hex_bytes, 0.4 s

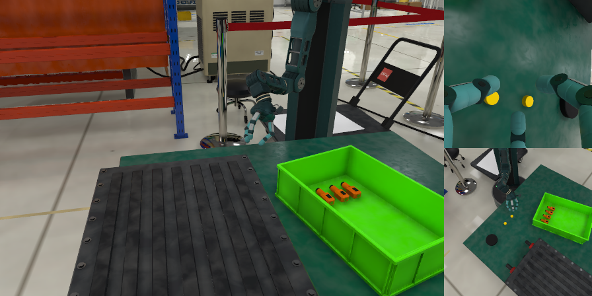R 112 582 1199, -36 69 -62, -92 -36 13, 47, tips 0 -32 152, 27 16 152, -27 16 152. Camera 1184, -1 46 89, 100 1 0

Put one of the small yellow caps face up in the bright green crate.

6E875E937800800800AE6800800800800800800800800800
